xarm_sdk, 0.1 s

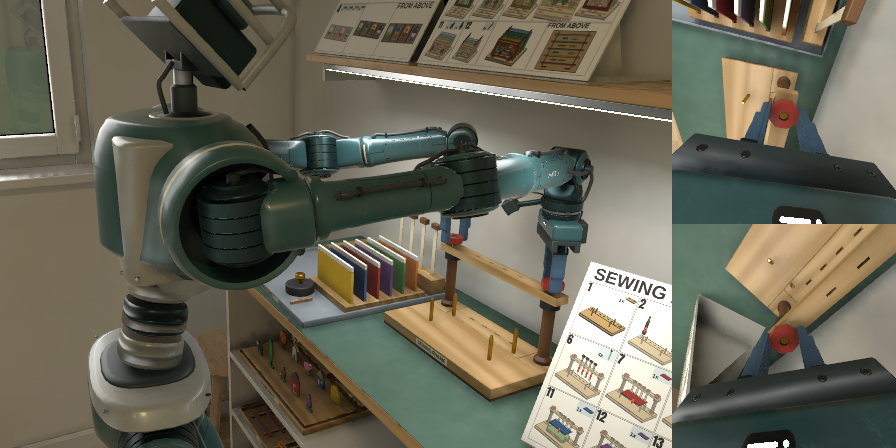R 637 -131 189, 1 -1 -100, 45 89 0, 36. L 611 146 189, 1 0 -100, 100 7 1, 36. Base. Camera -128 -950 615, 37 88 -30, 92 -38 2
right.set_servo_cartesian([637.4, -130.9, 188.7, -179.9, 0.6, 153.3])
right.set_gripper_position(279)
left.set_servo_cartesian([610.9, 146.3, 188.5, 179.7, -0.2, 93.9])
left.set_gripper_position(279)
base.move(0.0, 0.0, 0.0)

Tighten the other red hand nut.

right.set_servo_cartesian([638.5, -130.7, 187.7, -180.6, 0.4, 124.3])
right.set_gripper_position(0)
left.set_servo_cartesian([611.1, 146.6, 187.5, 179.7, -0.2, 65.4])
left.set_gripper_position(0)
base.move(0.0, 0.1, 0.0)
